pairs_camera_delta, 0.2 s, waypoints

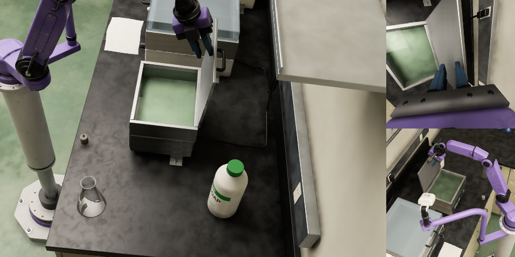R 31 -214 1193, 33 59 73, 94 -16 -29, 23. Camera 1159, 11 -60 -79

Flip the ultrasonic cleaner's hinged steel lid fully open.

position x=+2 y=+1 z=+1 rotation rx=-0.1 ry=+0.3 rz=-0.2 grip=+1
